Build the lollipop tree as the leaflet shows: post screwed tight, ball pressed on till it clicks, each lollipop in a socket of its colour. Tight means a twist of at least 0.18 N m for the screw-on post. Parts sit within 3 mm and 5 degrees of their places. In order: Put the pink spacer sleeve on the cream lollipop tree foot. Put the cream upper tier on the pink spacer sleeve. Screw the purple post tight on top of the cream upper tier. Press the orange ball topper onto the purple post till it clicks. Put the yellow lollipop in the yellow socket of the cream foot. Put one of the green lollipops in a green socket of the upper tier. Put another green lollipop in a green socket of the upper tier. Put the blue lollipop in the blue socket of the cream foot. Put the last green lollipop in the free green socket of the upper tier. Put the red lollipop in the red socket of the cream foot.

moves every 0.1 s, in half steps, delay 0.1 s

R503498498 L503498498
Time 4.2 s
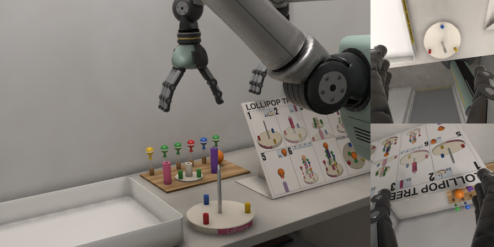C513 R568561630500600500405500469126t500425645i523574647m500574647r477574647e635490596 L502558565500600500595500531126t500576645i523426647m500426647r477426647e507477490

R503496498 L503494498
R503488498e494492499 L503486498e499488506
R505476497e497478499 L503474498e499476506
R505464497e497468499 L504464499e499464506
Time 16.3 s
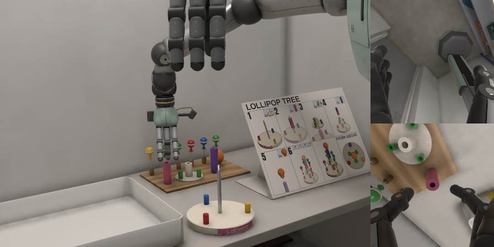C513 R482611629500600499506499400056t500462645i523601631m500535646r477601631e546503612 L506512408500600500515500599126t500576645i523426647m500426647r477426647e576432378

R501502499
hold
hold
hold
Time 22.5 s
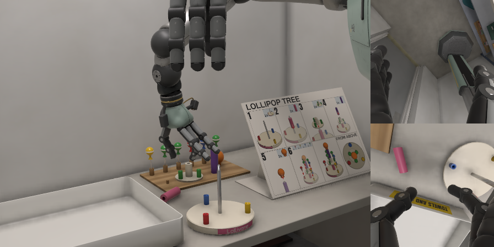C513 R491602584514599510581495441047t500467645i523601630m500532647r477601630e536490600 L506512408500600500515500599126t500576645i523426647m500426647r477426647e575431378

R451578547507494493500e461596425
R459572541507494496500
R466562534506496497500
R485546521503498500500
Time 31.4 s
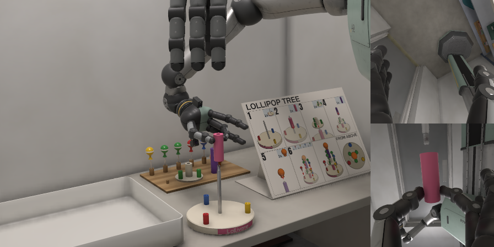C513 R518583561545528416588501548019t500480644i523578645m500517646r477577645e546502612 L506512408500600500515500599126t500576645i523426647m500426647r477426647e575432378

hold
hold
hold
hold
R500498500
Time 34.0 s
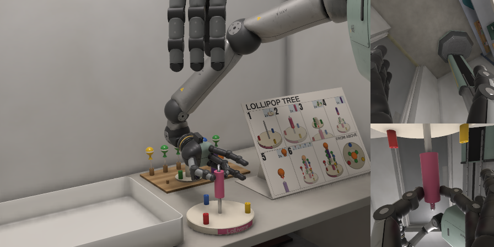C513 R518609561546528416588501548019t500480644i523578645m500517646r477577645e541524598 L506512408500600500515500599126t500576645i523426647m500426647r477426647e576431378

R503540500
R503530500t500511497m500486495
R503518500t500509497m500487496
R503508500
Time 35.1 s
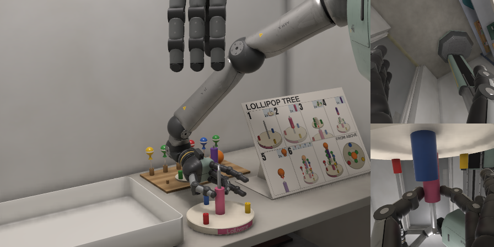C513 R517618561545529416588501548020t500480644i523578645m500518646r477577645e542532592 L506512408501600500515500599126t500576645i523426647m500426647r477426647e575431378

R503498500500502500500t500499500e503498506
R503498500500502500500t500499500m500501499e503498508
Rt500497500i500502499m500503500r500502499
R503492500t500492500i500509495m500507500r500510495
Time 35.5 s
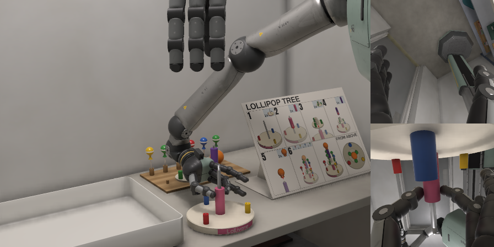C513 R518618561545529416588501548023t500478644i523578645m500519646r477577645e542532594 L506512408501600500515500599126t500576645i523426647m500426647r477426647e576432378

R503480500t500489500i500514492m500510500r500514493
R501462501t500488500i500514492m500512500r500517490
R501450510501502501500t500491500i500513491m500510500r500515490
R497460534510506504500i500511492r500511492
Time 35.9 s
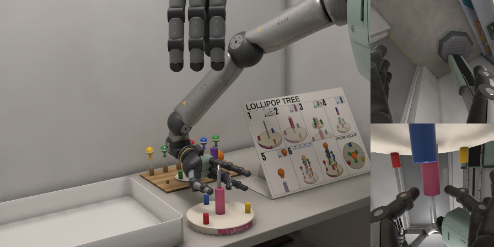C513 R517613561545529415588501547045t500468644i523592638m500530646r477593637e542524600 L506512408501600500515500599126t500576645i523426647m500426647r477426647e576432378

R491478558516508507500i500509493
R488490567523512511500r500503497
R488496567527516513500e524466544
R488498567530518512500i500501499r500501499
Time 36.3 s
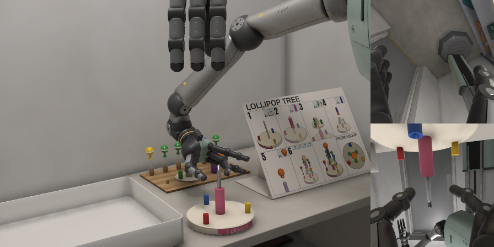C513 R515609573536543417592500540053t500464644i523602630m500535646r477601631e547515610 L506512408501600500515500599126t500576645i523426647m500426647r477426647e575432378

R488500564531518511500r500504496
R488500564531518511500r500504496
R488500561531518508500
R488500561531518508500r500504496
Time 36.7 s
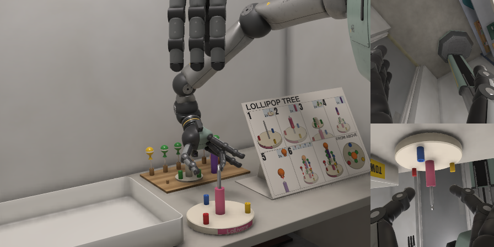C513 R511610588520564426596500527053t500464644i523602629m500535646r477600632e556508621 L506512408501600500515500599126t500576645i523426647m500426647r477426647e575431378

R488500561531516508500r500504496
R489500562533516507500
R488500561534518505500
R488500561533518504500
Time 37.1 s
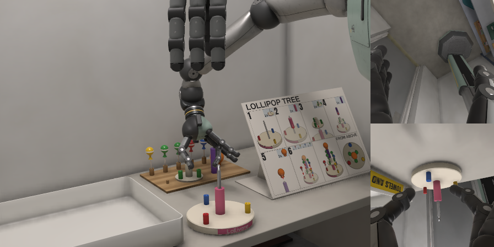C513 R508611602508581442599500514053t500464644i523602629m500535646r477600632e564503627 L506512408501600500515500599126t500576645i523426647m500426647r477426647e575431378

R488498561534518503500
R488500561533518501500
R486500560533518501500
R486502560534518500500
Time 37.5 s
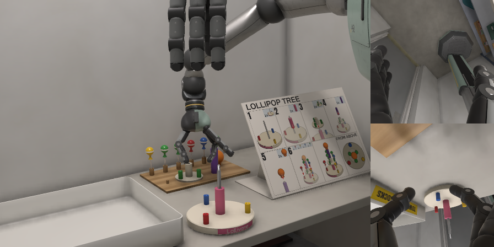C513 R505611617500593463600500500053t500464644i523602629m500535646r477600632e567500629 L506512408500600500515500599126t500576645i523426647m500426647r477426647e575431378

R485502558533518498500
R485502558534518497500
R485502558532516495500
R488504555528514497500
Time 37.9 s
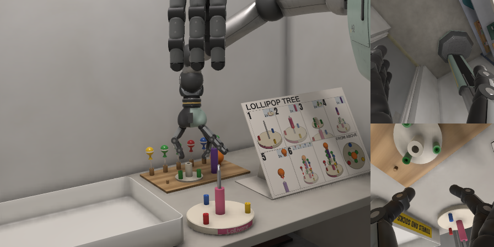C513 R501612631499599487599500486053t500464644i523602629m500535646r477600632e564499627 L506512408500600500515500599126t500576645i523426647m500426647r477426647e575431378

R490510550521510498500
R496520533511506497500
R497526514
R500516506501500501500
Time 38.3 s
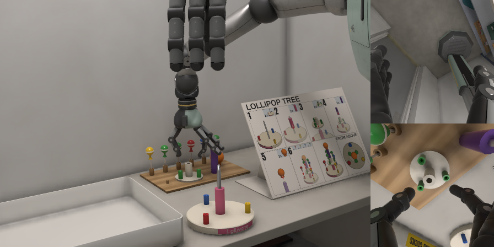C513 R499616640501600499598499480053t500464644i523602629m500535646r477600632e559502624 L506512408500600500515500599126t500576645i523426647m500426647r477426647e575431378

R501504501
hold
hold
hold
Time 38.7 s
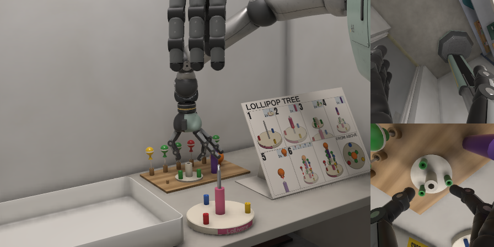C513 R499617641500600500598500480053t500464644i523602629m500535646r477600632e559503624 L506512408500600500515500599126t500576645i523426647m500426647r477426647e575431378

hold
hold
R501498496
hold
hold
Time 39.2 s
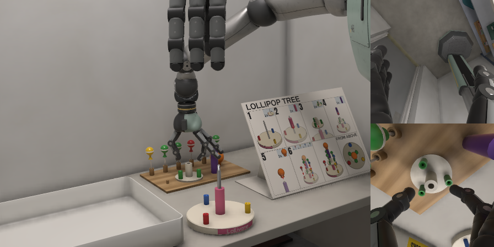C513 R499617640500600500598500480053t500464644i523602629m500535646r477600632e559503624 L506512408501600500515500599126t500576645i523426647m500426647r477426647e575431378

hold
R503508500t500503500m500497500r500503497
R503518500t500506500m500493500
R501520499t500510500m500490500
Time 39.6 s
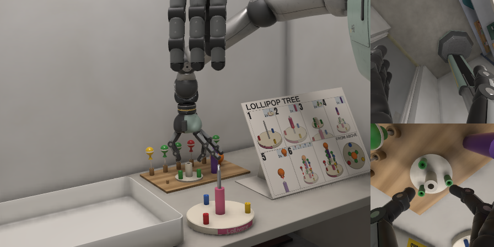C513 R499620640500600500598500480049t500466644i523602629m500532646r477599632e558504623 L506512408500600500515500599126t500576645i523426647m500426647r477426647e575431378

R500518500t500511500m500489500
R501516499t500511500m500488500
R503512497t500505500m500496500
R501504499t500507498i500498502m500489496r500502498
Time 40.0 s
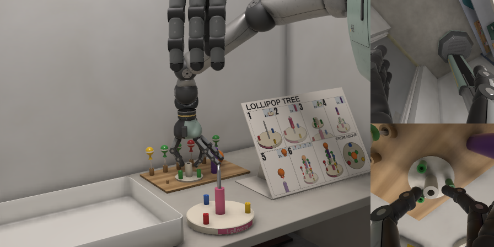C513 R499623640500600500598500480025t500477645i523602629m500520647r477599632e557507622 L506512408501600500515500599126t500576645i523426647m500426647r477426647e575431378

Rt500500501i500501500m500499500r500504497
Rt500503501m500498501
Rt500505499m500494499r500504497
Rt500517493i500497503m500476489r500499500
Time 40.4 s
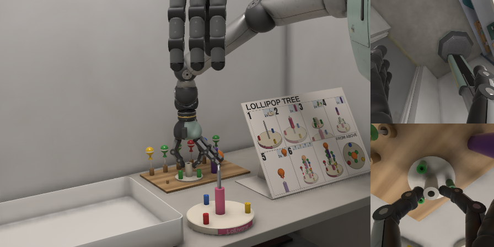C513 R498624640500600500598500480020t500479645i523602630m500517646r477600631e557507622 L506512408500600500515500599126t500576645i523426647m500426647r477426647e575431378

R503492500t500526487i500494505m500463478r500496504
R503482497t500523490i500492507m500467482r500494505
R506468489t500521491m500469483r500494505
R510456476500502500500t500520491i500493505m500470484r500494505
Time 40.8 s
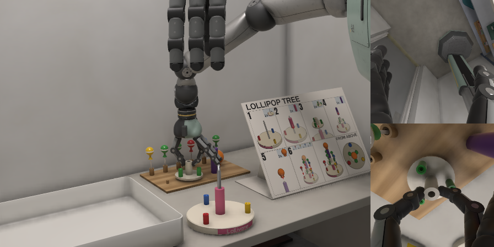C513 R499620640500600500598500480016t500481644i523595636m500515645r477595635e559504624 L506512408501600500515500599126t500576645i523426647m500426647r477426647e575431378

R515452450500510500500t500519492m500471485r500493505
R519454426500518500500i500497502
R523454414500522500500m500472486r500497502e521470515
R523452411499524499500r500498501
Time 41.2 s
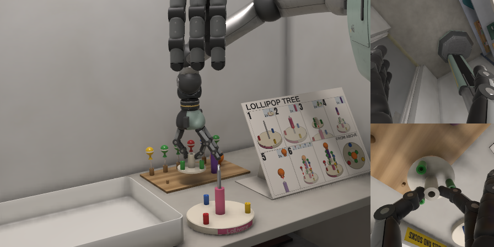C513 R502610625499600500595501469016t500481644i523587641m500515645r477589640e565497629 L506512408501600500515500599126t500576645i523426647m500426647r477426647e575431378

R523452411499524499500t500518492r500498501
R525454409499524499500
R525452409500524500500t500518493m500473487r500497502
R526452411500524500500
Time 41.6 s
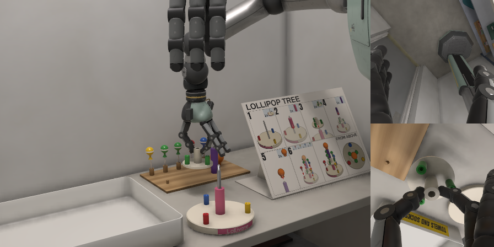C513 R507600605499600500588501452016t500481644i523587642m500515645r477587641e568494630 L506512408501600500515500599126t500576645i523426647m500426647r477426647e575431378

R525450409499524499500
R525450409499524499500e477482486 Le496502501
R523452411499524499500t500516493m500474487r500501499e473482482
R525454409499524499500t500516494m500475488e467470479
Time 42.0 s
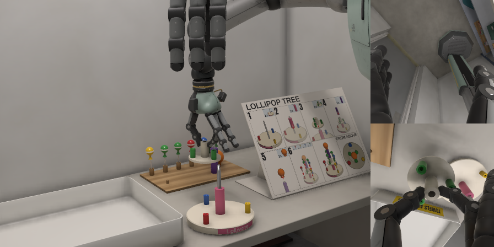C513 R512590585499600500577500436016t500481644i523587642m500515646r477585643e565490628 L506512408501600500515500599126t500576645i523426647m500426647r477426647e575432378

R525454409499524499500r500500499e459460468
R525452409500524500500t500515494m500476488r500498501e454450461
R525460418501520499500m500476489r500496502e456462462
R521472428499514499500m500477489r500495502e459466459
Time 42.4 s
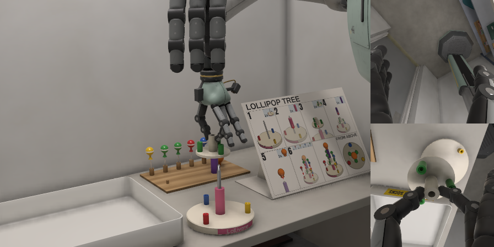C513 R517580566499600500565501424016t500481644i523587642m500515646r477583643e556481621 L506512408500600500515500599126t500576645i523426647m500426647r477426647e575432378

R515502450e469480469
R508522474r500497501e477496478
R506526491r500498501e487510490
R503522500
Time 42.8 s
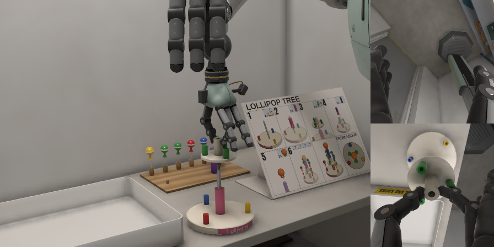C513 R519583558500600500563500422016t500481644i523587642m500515646r477579645e551479616 L506512408501600500515500599126t500576645i523426647m500426647r477426647e575432378

R503512503
hold
hold
hold
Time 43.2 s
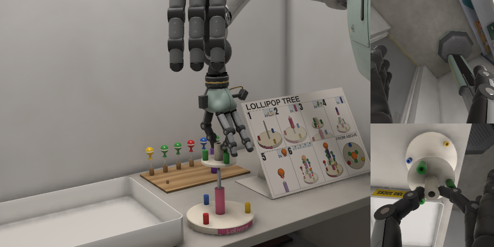C513 R519585559500600500563500422016t500481644i523587642m500515646r477578645e551480617 L506512408500600500515500599126t500576645i523426647m500426647r477426647e575432378

R500504500499502499500
R499508501497504497500
R501512501499504499500
R503514500
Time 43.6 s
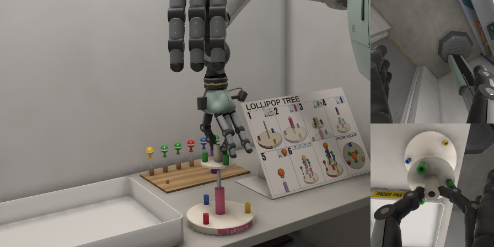C513 R518586558501600498561498421016t500481644i523587642m500515646r477578645e550482617 L506512408501600500515500599126t500576645i523426647m500426647r477426647e575432378

R503516500
R501516501
R501518501
R504520501
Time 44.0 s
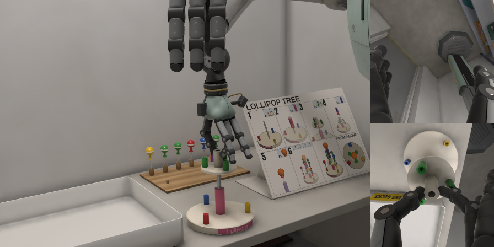C513 R518591559501600499561498421016t500481644i523587642m500515646r477578645e549484616 L506512408500600500515500599126t500576645i523426647m500426647r477426647e575432378

R504530501
R501538501
R501540501
R501532501
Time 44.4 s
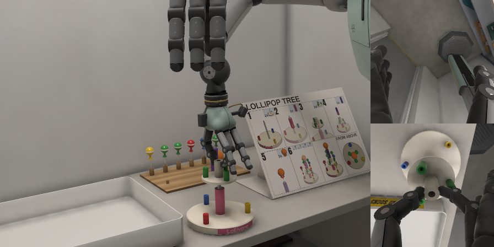C513 R518598559501600499561498421016t500481644i523587642m500515646r477578645e548489615 L506512408500600500515500599126t500576645i523426647m500426647r477426647e575432378

R503524500
R503516500
R503508500
hold
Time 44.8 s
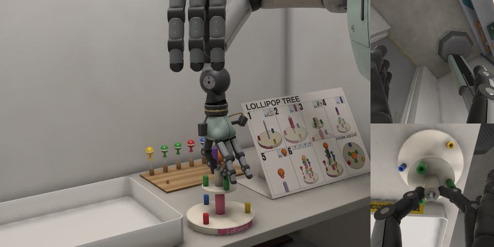C513 R518603559501600499561498421016t500481644i523587642m500515646r477578645e547492615 L506512408501600500515500599126t500576645i523426647m500426647r477426647e575432378

hold
hold
hold
R503498503
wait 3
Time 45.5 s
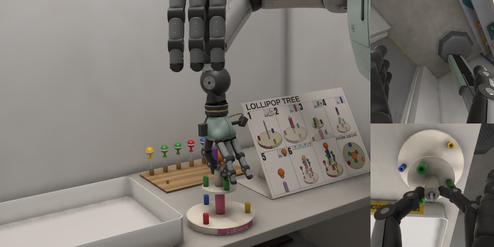C513 R518603559501600499561498421016t500481644i523587642m500515646r477578645e548492615 L506512408501600500515500599126t500576645i523426647m500426647r477426647e575432378

Rt500507498i500501499m500488496
R503498500500498500500t500499500i500501500m500499500e497496497
Rm500501500e496494496
R503498500500502500500i500501499
R501500501500502500500t500500499m500500499
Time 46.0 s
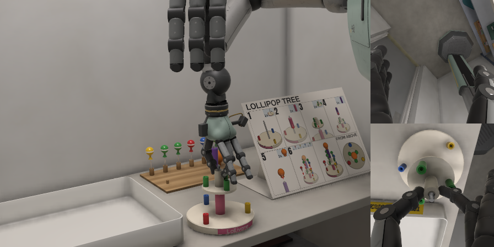C513 R518603559501600499562498421020t500479644i523586642m500517646r477578645e547491615 L506512408500600500515500599126t500576645i523426647m500426647r477426647e575431378

R501498501500498500500t500499500i500499501m500501500
R503490500t500495500m500505500r500502499
R503480500500502500500t500490500i500508494m500511500r500513493
R501464504t500488500i500511492m500513500r500517491
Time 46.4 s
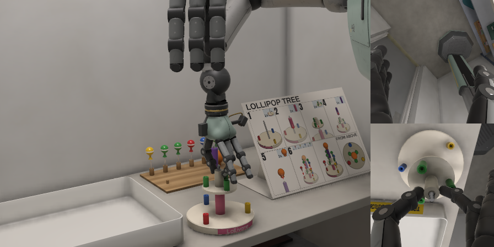C513 R518601559501600499562498421025t500477644i523587642m500520646r477579645e548490615 L506512408501600500515500599126t500576645i523426647m500426647r477426647e575432377

R500452511500498500500t500487500i500509494m500513500r500516490
R495456537500488500500i500507495m500509501r500511492
R486470562500478500500i500508493r500504496
R482484575500470500500i500506495m500503500e536482529
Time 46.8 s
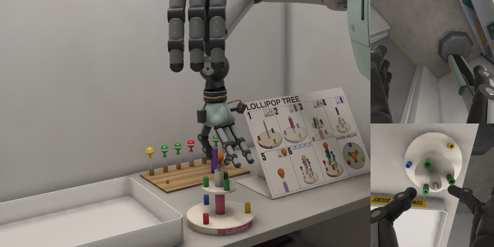C513 R517593564501600499566498425052t500464644i523596635m500534647r477595635e553485620 L506512408501600500515500599126t500576645i523426647m500426647r477426647e575432377

R481490579500466500500t500499501r500504496e531482522
R481490579500462500500i500504496r500505496
R482490575500462500500i500503497
R485492575501462501500r500503497
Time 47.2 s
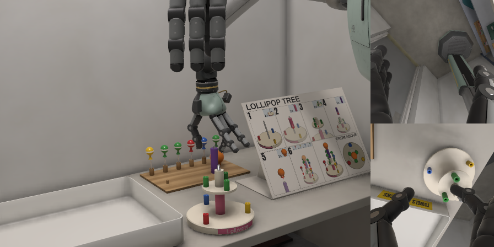C513 R513590582502600498584498445056t500463645i523600632m500536646r477596635e561482625 L506512408501600500515500599126t500576645i523426647m500426647r477426647e575432378

R488494578501462501500i500504496r500504496
R492498579501462501500e530512521
R496502581501462501500r500506495
R501506579500462500500
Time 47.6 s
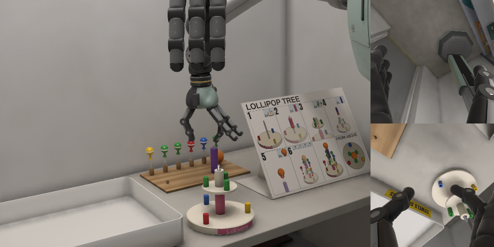C513 R510590599501600499596499471056t500463645i523600632m500536646r477597634e568483630 L506512408500600500515500599126t500576645i523426647m500426647r477426647e575432377

R501506576499462501500r500503497e528516517
R508510575501462501500r500502498e528520517
R513514575501462501500
R516518575501462501500e524516513
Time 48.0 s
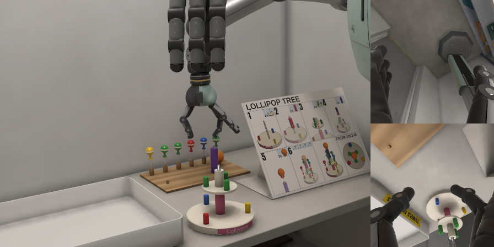C513 R511592616501600499600499500056t500463645i523600632m500536646r477601630e574486633 L506512408501600500515500599126t500576645i523426647m500426647r477426647e575432378

R520520573501462501500r500501499e527520513
R523522573501462501500
R523522573500462500500
R523522573500462500500e516518507 Le494496503
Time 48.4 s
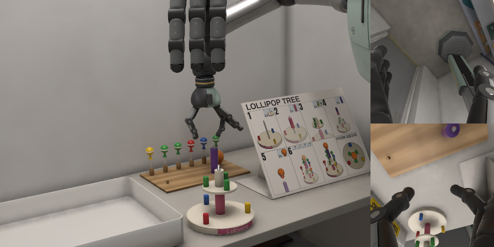C513 R515597633501600500596499529056t500463645i523600632m500536646r477602629e580490635 L506512408500600500515500599126t500576645i523426647m500426647r477426647e576432378

R523522571500464503500
R522524563501470501500
R517524554500476500500e497520500
R512528534500486500500
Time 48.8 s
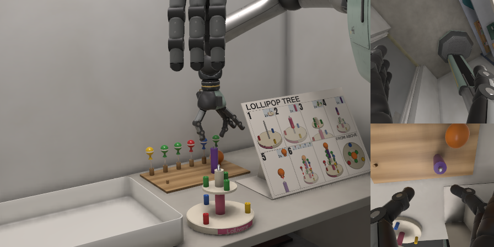C513 R519602648500600499585500552056t500463645i523600632m500536646r477602629e582494636 L507512409500600500515500599126t500576645i523426647m500426647r477426647e575432378

R507530515
R503520503
hold
hold
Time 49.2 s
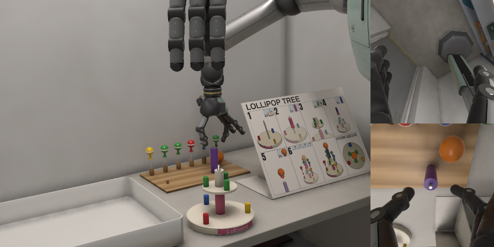C513 R520608652501600499583500555056t500463645i523600632m500536646r477602629e581496636 L506512409501600500515500599126t500576645i523426647m500426647r477426647e575432378

hold
hold
hold
hold
R501498496
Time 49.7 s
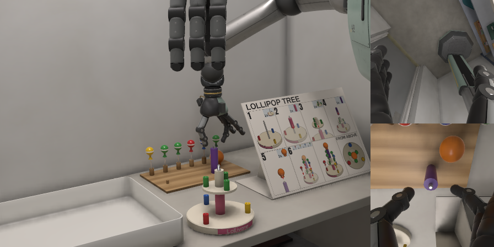C513 R520608652500600499583500555056t500463645i523600632m500536646r477602629e582496636 L506512408500600500515500599126t500576645i523426647m500426647r477426647e575432378

hold
hold
hold
R501510499t500504500i500503497m500497500
R501522499t500507500m500493500
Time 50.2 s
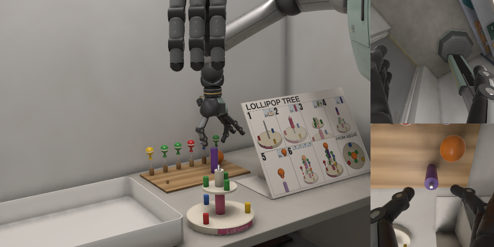C513 R520608651500600499583500555055t500463645i523600632m500536646r477602629e581497636 L506512408500600500515500599126t500576645i523426647m500426647r477426647e575432378

R501528499t500510499m500490500
R500526500t500512499m500489500
R503522500t500512500m500488500
R503516500t500502499m500496499
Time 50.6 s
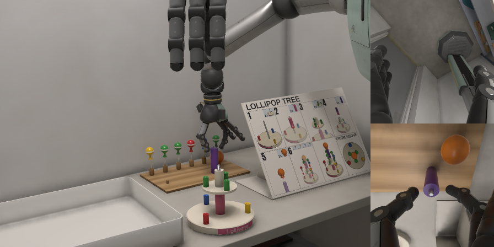C513 R520614652501600499583500555034t500473645i523599632m500525646r477602629e579499635 L506512408501600500515500599126t500576645i523426647m500426647r477426647e575432378

R501506499t500511496i500502499m500483494r500496503
Rt500502500i500504497m500498500r500501500
Rt500499501m500502501r500501499
Rt500509498i500500499m500486496r500499501
